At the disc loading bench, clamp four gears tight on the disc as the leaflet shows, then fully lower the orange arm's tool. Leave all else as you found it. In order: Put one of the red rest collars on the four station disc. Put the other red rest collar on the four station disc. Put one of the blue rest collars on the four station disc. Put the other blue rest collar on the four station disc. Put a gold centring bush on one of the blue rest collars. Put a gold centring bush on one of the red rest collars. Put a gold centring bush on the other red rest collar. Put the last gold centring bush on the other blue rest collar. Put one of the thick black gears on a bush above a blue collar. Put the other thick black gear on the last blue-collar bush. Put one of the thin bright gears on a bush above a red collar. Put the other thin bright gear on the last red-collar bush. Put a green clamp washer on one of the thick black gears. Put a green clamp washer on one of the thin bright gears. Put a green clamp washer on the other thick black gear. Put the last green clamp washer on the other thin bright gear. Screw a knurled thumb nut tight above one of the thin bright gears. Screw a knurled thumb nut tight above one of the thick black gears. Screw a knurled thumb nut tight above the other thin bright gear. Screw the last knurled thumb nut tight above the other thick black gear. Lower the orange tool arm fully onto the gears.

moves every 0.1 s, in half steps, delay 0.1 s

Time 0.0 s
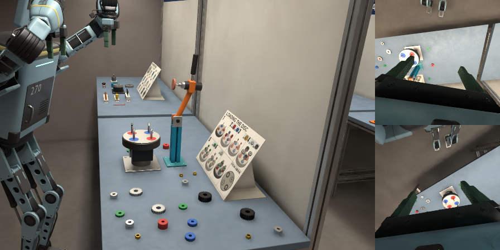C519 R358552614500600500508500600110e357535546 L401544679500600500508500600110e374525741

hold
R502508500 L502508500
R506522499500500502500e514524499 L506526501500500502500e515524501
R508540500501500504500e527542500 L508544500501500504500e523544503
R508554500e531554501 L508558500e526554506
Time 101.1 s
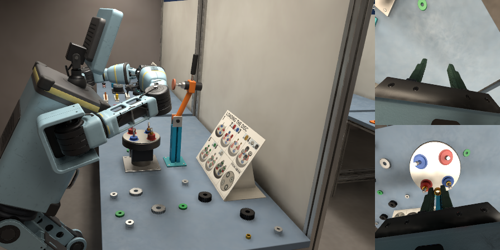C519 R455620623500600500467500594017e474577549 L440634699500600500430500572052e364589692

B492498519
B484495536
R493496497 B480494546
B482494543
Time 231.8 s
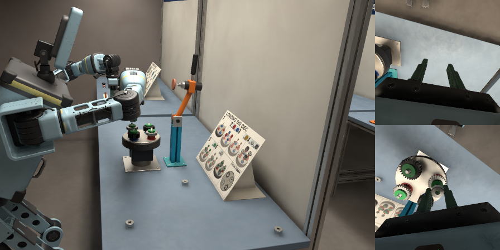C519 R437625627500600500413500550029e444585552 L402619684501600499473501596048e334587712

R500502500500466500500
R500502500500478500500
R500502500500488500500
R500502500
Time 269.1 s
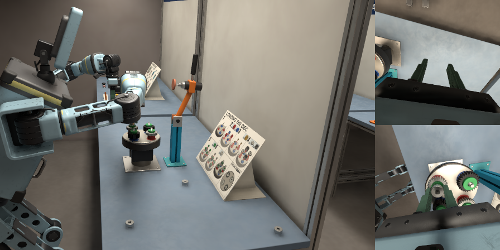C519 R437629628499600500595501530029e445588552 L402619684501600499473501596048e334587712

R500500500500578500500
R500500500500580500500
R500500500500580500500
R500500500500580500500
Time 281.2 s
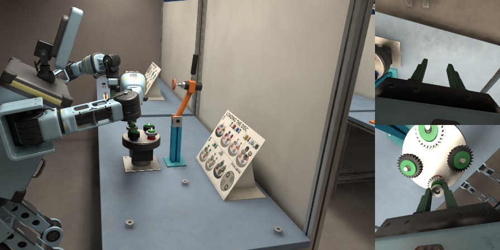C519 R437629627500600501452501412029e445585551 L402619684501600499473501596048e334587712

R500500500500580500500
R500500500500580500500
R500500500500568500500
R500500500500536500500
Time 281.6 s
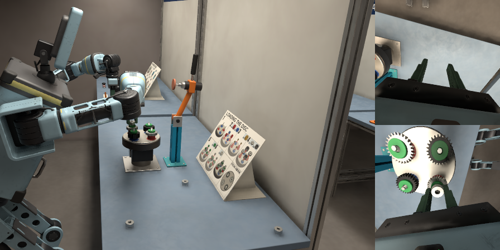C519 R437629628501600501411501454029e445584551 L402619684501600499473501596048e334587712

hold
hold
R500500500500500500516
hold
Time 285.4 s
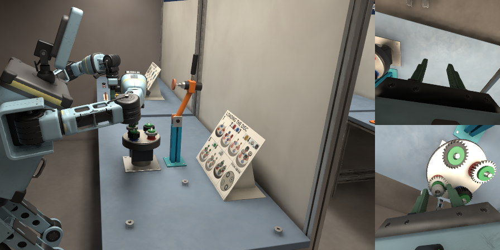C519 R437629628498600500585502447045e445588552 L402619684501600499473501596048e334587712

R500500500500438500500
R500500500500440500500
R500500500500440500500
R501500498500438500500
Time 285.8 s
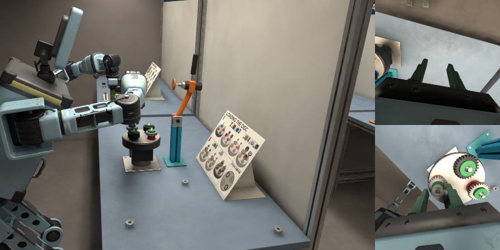C519 R437629628498600500600502490045e445589552 L402619684501600499473501596048e334587712

R500500500500438500500
R500500500500448500500
R500500500500472500500
hold
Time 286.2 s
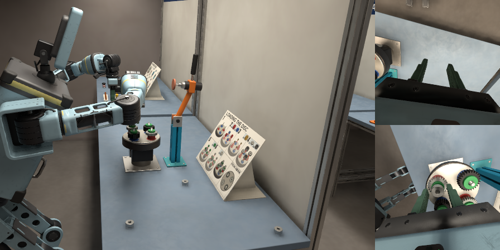C519 R437629627498600500594502533045e445589552 L402619684501600499473501596048e334587712

hold
R500500500500500500500
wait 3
R500500500500500500495
hold
hold
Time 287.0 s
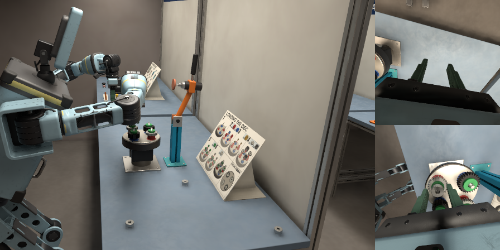C519 R437629627498600500593502537040e445589552 L402619684501600499473501596048e334587712

R500500500500500500495
hold
R500500500500500500495
hold
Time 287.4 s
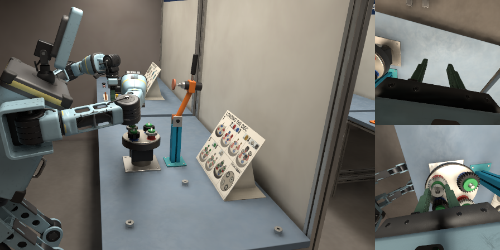C519 R437629627498600500593502537030e445589552 L402619684501600499473501596048e334587712

R500500500500500500495
hold
hold
hold
hold
R500500500500500500505
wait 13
R500500500500512500500
R500500500500544500500
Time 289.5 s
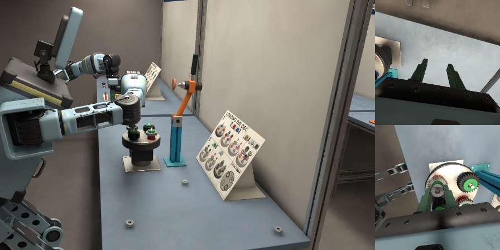C519 R437629627498600500593502537029e445589552 L402619684501600499473501596048e334587712

R500500500500570500500
R500500500500578500500
R500500500500580500500
R500500500500580500500
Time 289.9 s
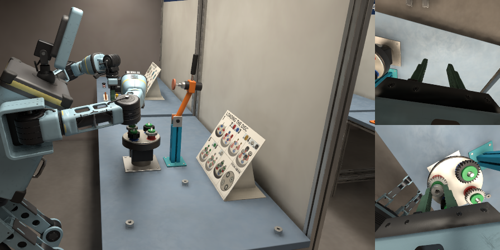C519 R437629627498600500600502495029e445589552 L402619684501600499473501596048e334587712

R500500500500580500500
R500500500500580500500
R500500500498580500500
R500500500498580500500
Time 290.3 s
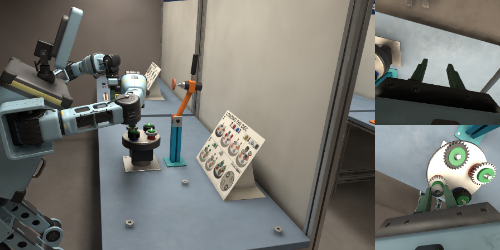C519 R437629627499600501579502439029e445588551 L402619684501600499473501596048e334587712

R500500500500580500500
R500500500500580500500
R500500500500580500500
R500500500500580500500
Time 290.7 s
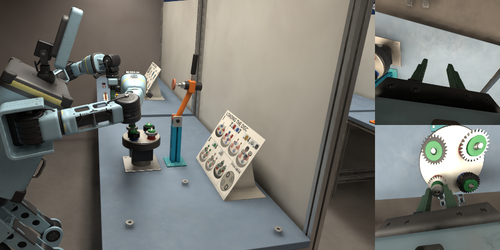C519 R437629627499600501532502405029e445588551 L402619684501600499473501596048e334587712

R500500500500580500500
R500500500500580500500
R500500500498580500500
R500500500498580500500
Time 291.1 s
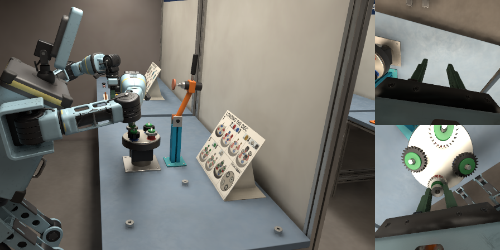C519 R437629627500600502473502404029e445587551 L402619684501600499473501596048e334587712

R500500500500580500500
R500500500500580500500
R500500500500580500500
R500500500500568500500
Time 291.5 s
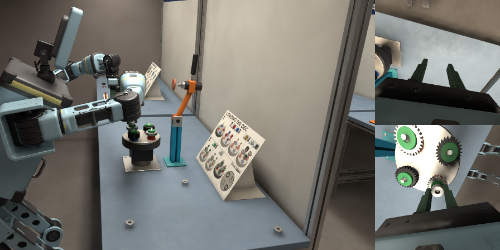C519 R437629628501600501423501436029e445585551 L402619684501600499473501596048e334587712

R500500500500538500500
hold
hold
R500500500500500500516
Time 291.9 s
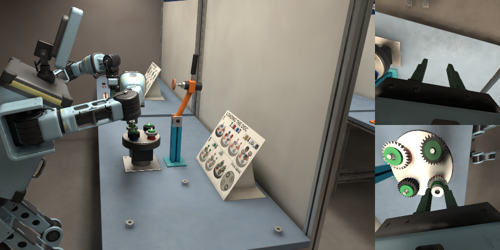C519 R437629628501600501407501463029e445585551 L402619684501600499473501596048e334587712

hold
hold
hold
hold
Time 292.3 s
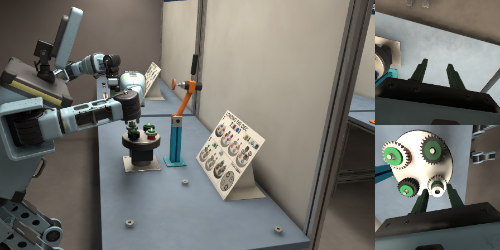C519 R437629628501600501407501463045e445585551 L402619684501600499473501596048e334587712

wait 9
R500500500500490500500
R500500500500466500500
R500500500500446500500
R500500500500440500500
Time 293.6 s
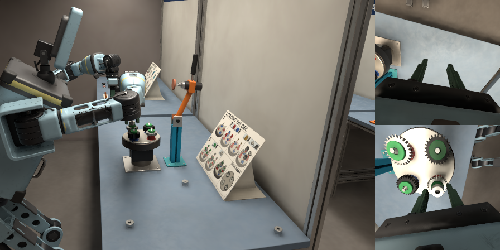C519 R437629628501600501415501448045e445585551 L402619684501600499473501596048e334587712

R500500500500440500500
R500500500500438500500
R500500500500438500500
R500500502500438500500
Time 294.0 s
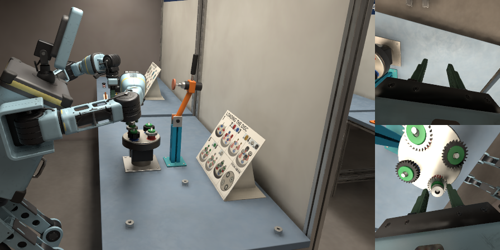C519 R437629628500600501447501415045e445586551 L402619684501600499473501596048e334587712

R500500502500438500500
R500500500502438500500
R500500500502438500500
R500500500500438500500
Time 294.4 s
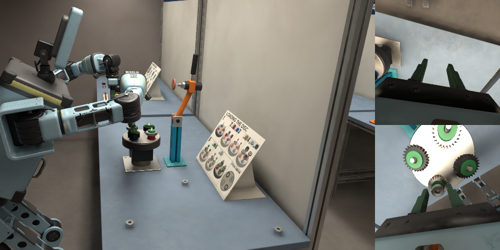C519 R437629628500600502490502400045e445587551 L402619684501600499473501596048e334587712

R500500500500438500500
R500500498500438500500
R500500498500440500500
R500500500500438500500
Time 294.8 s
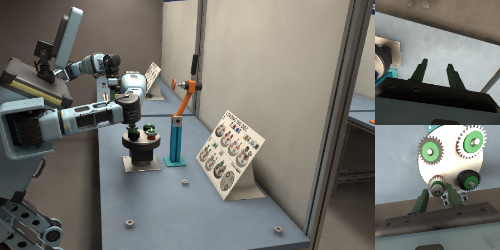C519 R437629627499600502536502407045e446588551 L402619684501600499473501596048e334587712

R500500500500438500500
R500500500500438500500
R500500500500438500500
R500500500500438500500
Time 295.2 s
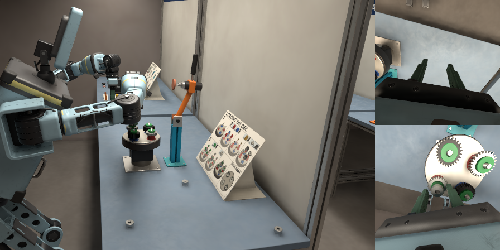C519 R437629627498600501574502433045e445588551 L402619684501600499473501596048e334587712

R500500500500438500500
R498500500500438500500
R498500500500438500500
R500500500502440500500
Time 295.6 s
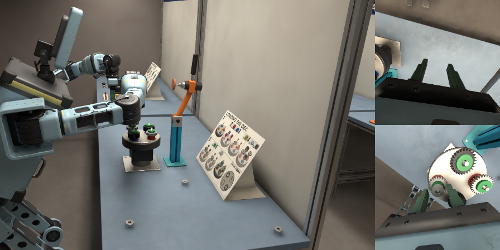C519 R437629627498600500596502474045e445589552 L402619684501600499473501596048e334587712

R502500500502440500500
R502500500500438500500
R500500500500438500500
R500500500500448500500
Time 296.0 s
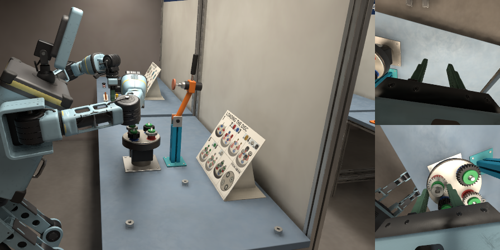C519 R437629627498600500598502519045e445590552 L402619684501600499473501596048e334587712

R500500500500472500500
hold
hold
R500500500500500500500
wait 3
R500500500500500500495
hold
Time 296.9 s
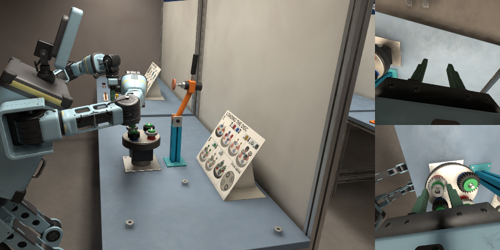C519 R437629627498600500593502537045e445590553 L402619684501600499473501596048e334587712

R500500500500500500495
R500500500500500500495
hold
R500500500500500500495
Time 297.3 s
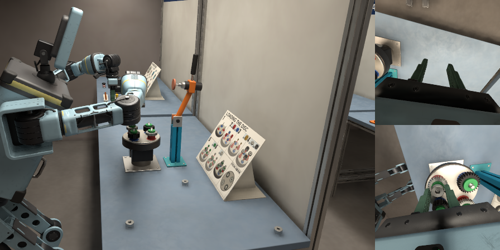C519 R437629627498600500593502537035e445590553 L402619684501600499473501596048e334587712

hold
R500500500500500500495
hold
hold
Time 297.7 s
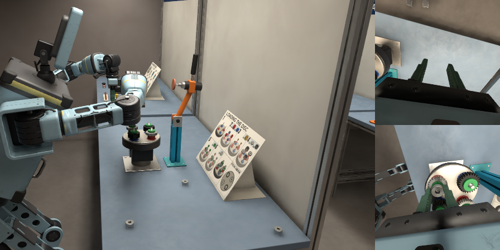C519 R437629627498600500593502537029e445590553 L402619684501600499473501596048e334587712

hold
hold
R500500500500500500505
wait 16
R500500500500512500500
R500500500500544500500
R500500500500570500500
R500500500500578500500
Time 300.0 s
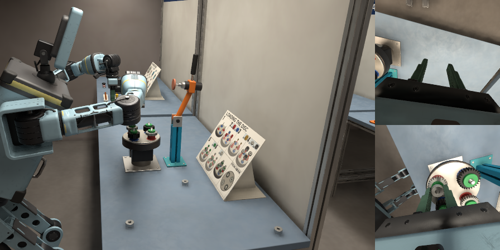C519 R437629627498600500599502516029e445590552 L402619684501600499473501596048e334587712

R500500500500578500500
R500500500500580500500
R500500500500582500500
R500500500500580500500
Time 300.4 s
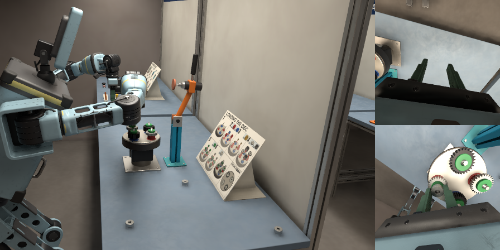C519 R437629627499600501591502459029e445589552 L402619684501600499473501596048e334587712

R500500500498580500500
R500500500498580500500
R500500500500580500500
R500500500500580500500
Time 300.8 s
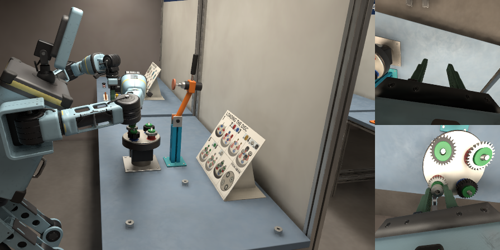C519 R437629627499600501551502414029e445589552 L402619684501600499473501596048e334587712

R500500500500580500500
R500500500500580500500
R500500500500580500500
R500500500500580500500
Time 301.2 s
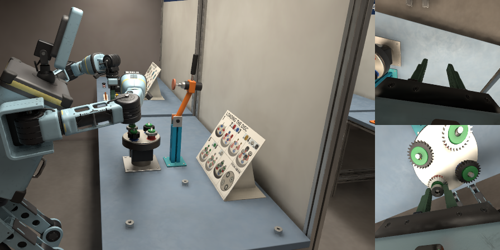C519 R437629627500600502494502400029e445588551 L402619684501600499473501596048e334587712

R500500500500580500500
R500500500500580500500
R500500500500580500500
R500500500500580500500
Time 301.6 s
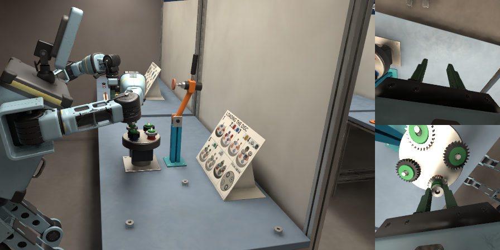C519 R437629627501600501439502421029e445587551 L402619684501600499473501596048e334587712

R500500500500580500500
R500500500500568500500
R500500500500538500500
hold
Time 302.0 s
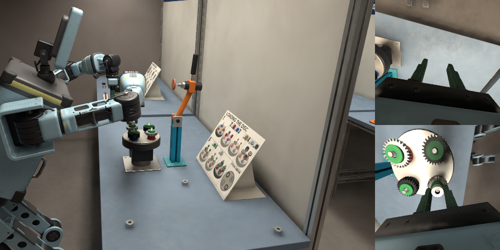C519 R437629628501600501408502462029e445586551 L402619684501600499473501596048e334587712

hold
R500500500500500500516
hold
hold
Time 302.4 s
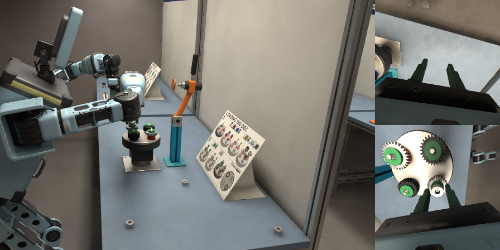C519 R437629628501600501407502463044e445586551 L402619684501600499473501596048e334587712

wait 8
R500500500500500500495
hold
hold
R500500500500500500495
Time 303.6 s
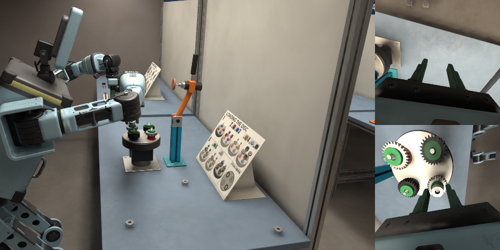C519 R437629628501600501407502463040e445586551 L402619684501600499473501596048e334587712

hold
R500500500500500500495
hold
R500500500500500500495
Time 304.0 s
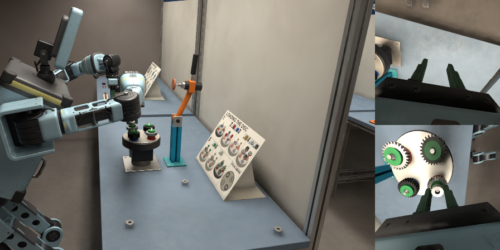C519 R437629628501600501407502463030e445586551 L402619684501600499473501596048e334587712

hold
hold
hold
hold
hold
R500500500500500500505
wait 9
R500500500500500500516
hold
hold
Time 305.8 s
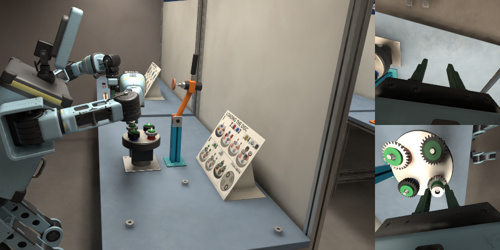C519 R437629628501600501407502463040e445586551 L402619684501600499473501596048e334587712

hold
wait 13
R500500500500490500500
R500500500500466500500
R500500500500446500500
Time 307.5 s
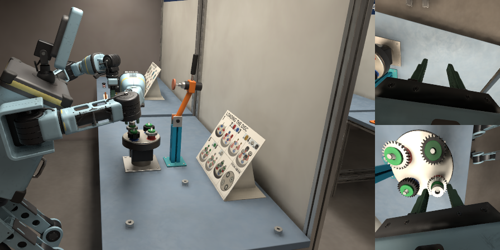C519 R437629628501600501408502461045e445586551 L402619684501600499473501596048e334587712

R500500500500440500500
R500500500500438498500
R500500500498438499500
R500500500498438500500
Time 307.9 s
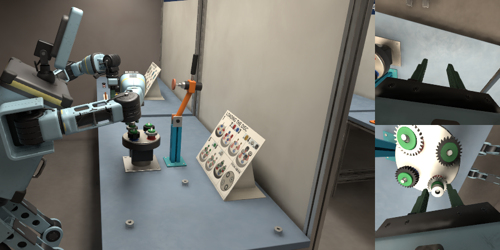C519 R437629627501600501433502426045e445586551 L402619684501600499473501596048e334587712

R500500500500438500500
R500500500500438500500
R500500500500438500500
R500500500500438498500
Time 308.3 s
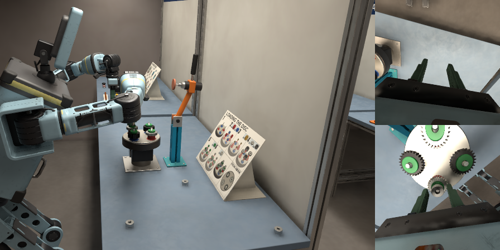C519 R437629627501600501473501404045e445587551 L402619684501600499473501596048e334587712

R500500498500440498500
R500500500500440500500
R500500500498438500500
R500500500498438499500
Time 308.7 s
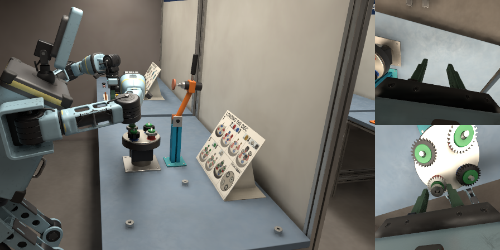C519 R437629627501600501519501402045e445588551 L402619684501600499473501596048e334587712

R500500500500438500500
R500500500500438500500
R500500500500438500500
R500500502500438500500
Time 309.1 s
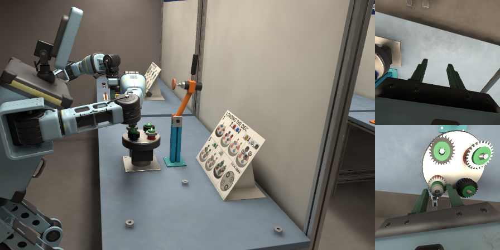C519 R437629627501600501561500421045e445588552 L402619684501600499473501596048e334587712

R500500500500438500500
R500500500500438498500
R500500500500438498500
R500500500500438500500
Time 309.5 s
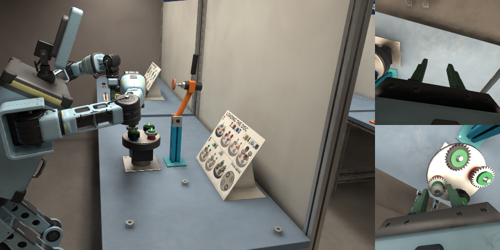C519 R438629627501600501590500457045e445589552 L402619684501600499473501596048e334587712

R500500500498438500500
R500500500498440500500
R500500500500440500500
R500500500500438500500
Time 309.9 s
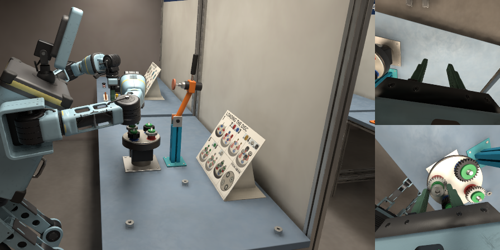C519 R437629628501600500600499502045e445589552 L402619684501600499473501596048e334587712

R500500498500448498500
R500500500500472498500
R502500500500492500500
hold
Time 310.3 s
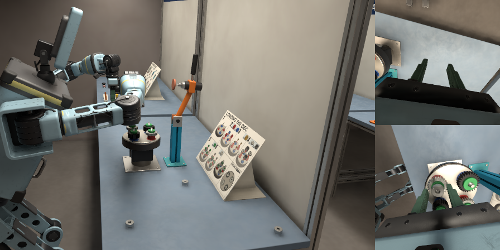C519 R437629627501600501593499536045e445590552 L402619684501600499473501596048e334587712

hold
hold
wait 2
R500500500500500500495
hold
